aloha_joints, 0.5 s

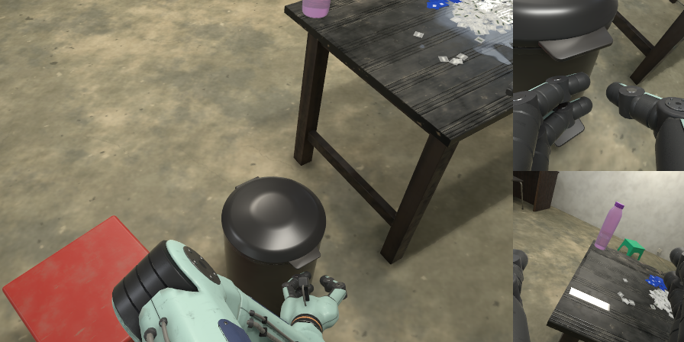R joints 57 12 -6 142 83 86 -129, 481 -481 841, 99 11 -12, 15 -93 33, 152, tips 0 -92 177, 15 90 178, -15 90 178. L joints 4 99 7 98 139 62 -125, 544 -125 322, 56 -61 -56, -54 -78 31, 16, tips 0 20 177, 15 -18 178, -15 -18 178. Torso joints 281. Camera 206 262 1272, 55 -36 -76, -53 -85 2
[0.069, 1.723, 0.130, 1.712, 2.422, 1.084, -2.183, 0.10, 0.000, 0.020, 0.177, 0.015, -0.018, 0.178, -0.015, -0.018, 0.178, 0.986, 0.204, -0.102, 2.479, 1.456, 1.505, -2.257, 1.00, 0.000, -0.092, 0.177, 0.015, 0.090, 0.178, -0.015, 0.090, 0.178, 0.281]

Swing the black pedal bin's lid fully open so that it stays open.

[0.048, 1.682, 0.152, 1.708, 2.469, 1.029, -2.164, 0.11, 0.000, 0.019, 0.176, 0.015, -0.019, 0.178, -0.015, -0.019, 0.178, 0.986, 0.202, -0.102, 2.479, 1.454, 1.505, -2.256, 1.00, 0.000, -0.092, 0.177, 0.015, 0.090, 0.178, -0.015, 0.090, 0.178, 0.280]
